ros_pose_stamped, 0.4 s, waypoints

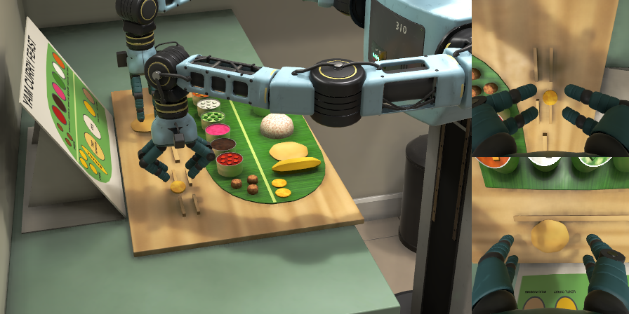R 557 -293 71, 0 0 -100, 17 99 0, 109, tips 19 -63 132, 19 62 132, -19 62 132, -19 -62 132. L 581 12 53, 2 9 -100, 98 -17 0, 33, tips 18 25 109, 19 -24 109, -19 -25 109, -19 24 109. Base. Camera 911 1238 843, -29 -81 -51, -93 36 -3
right_pose: {position: {x: 0.5571, y: -0.2934, z: 0.0709}, orientation: {x: 0.085, y: 0.996, z: 0.001, w: 0.002}}
right_gripper: {position: 0.1087}
right_thumb: {thumb_x: 0.0186, thumb_y: -0.0628, thumb_z: 0.1320}
right_index: {index_x: 0.0186, index_y: 0.0621, index_z: 0.1318}
right_middle: {middle_x: -0.0186, middle_y: 0.0620, middle_z: 0.1315}
right_ring: {ring_x: -0.0186, ring_y: -0.0621, ring_z: 0.1318}
left_pose: {position: {x: 0.5812, y: 0.0124, z: 0.0525}, orientation: {x: -0.765, y: -0.642, z: -0.037, w: 0.030}}
left_gripper: {position: 0.0333}
left_thumb: {thumb_x: 0.0184, thumb_y: 0.0251, thumb_z: 0.1093}
left_index: {index_x: 0.0186, index_y: -0.0244, index_z: 0.1093}
left_middle: {middle_x: -0.0186, middle_y: -0.0247, middle_z: 0.1094}
left_ring: {ring_x: -0.0186, ring_y: 0.0244, ring_z: 0.1091}
base: {forward: 0.0000, left: 0.0000, turn_left: 0.000}

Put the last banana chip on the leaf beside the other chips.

right_pose: {position: {x: 0.5572, y: -0.2935, z: 0.0650}, orientation: {x: 0.085, y: 0.996, z: 0.001, w: 0.002}}
right_gripper: {position: 0.1117}
right_thumb: {thumb_x: 0.0186, thumb_y: -0.0657, thumb_z: 0.1314}
right_index: {index_x: 0.0186, index_y: 0.0659, index_z: 0.1311}
right_middle: {middle_x: -0.0186, middle_y: 0.0658, middle_z: 0.1308}
right_ring: {ring_x: -0.0186, ring_y: -0.0658, ring_z: 0.1312}
left_pose: {position: {x: 0.5808, y: 0.0118, z: 0.0469}, orientation: {x: -0.766, y: -0.641, z: -0.034, w: 0.025}}
left_gripper: {position: 0.0326}
left_thumb: {thumb_x: 0.0184, thumb_y: 0.0256, thumb_z: 0.1098}
left_index: {index_x: 0.0186, index_y: -0.0245, index_z: 0.1091}
left_middle: {middle_x: -0.0186, middle_y: -0.0250, middle_z: 0.1095}
left_ring: {ring_x: -0.0186, ring_y: 0.0246, ring_z: 0.1091}
base: {forward: 0.0006, left: 0.0008, turn_left: 0.001}
